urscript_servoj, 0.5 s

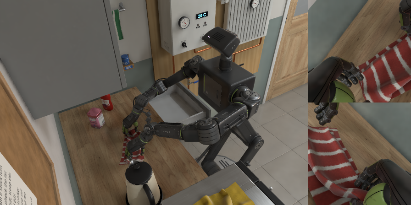R joints 46 32 -44 99 32 -80 36, 564 -157 940, 2 1 -100, 99 13 2, 23, tips 15 28 124, 21 65 125, 4 65 125, -13 62 122, -27 64 110. L joints 97 19 -113 79 72 -43 49, 606 25 965, 0 1 -100, -91 42 0, 42, tips 15 -18 124, 21 -75 125, 4 -75 125, -13 -76 122, -28 -77 110. Torso joints 465. Base. Camera 798 879 2002, -28 -73 -62, -90 43 -9
servoj([0.8065, 0.5544, -0.7723, 1.7334, 0.5600, -1.3930, 0.6307]) # right
rq_move(195) # right
set_thumb([0.015, 0.028, 0.124]) # right
set_index([0.021, 0.065, 0.125]) # right
set_middle([0.004, 0.065, 0.125]) # right
set_ring([-0.013, 0.062, 0.122]) # right
set_little([-0.027, 0.064, 0.110]) # right
servoj([1.6922, 0.3291, -1.9683, 1.3803, 1.2532, -0.7476, 0.8490]) # left
rq_move(145) # left
set_thumb([0.015, -0.018, 0.124]) # left
set_index([0.021, -0.075, 0.125]) # left
set_middle([0.004, -0.075, 0.125]) # left
set_ring([-0.013, -0.076, 0.122]) # left
set_little([-0.028, -0.077, 0.110]) # left
set_torso([0.465])
set_base([0.000, 0.000, 0.0000])

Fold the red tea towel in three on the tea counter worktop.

rq_move(233) # right
set_thumb([0.015, 0.035, 0.124]) # right
set_index([0.021, 0.059, 0.125]) # right
set_middle([0.004, 0.059, 0.125]) # right
set_ring([-0.013, 0.057, 0.122]) # right
set_little([-0.027, 0.058, 0.109]) # right
rq_move(146) # left
set_thumb([0.015, -0.019, 0.125]) # left
set_index([0.021, -0.074, 0.125]) # left
set_little([-0.028, -0.076, 0.110]) # left
set_base([0.000, 0.000, 0.0001])
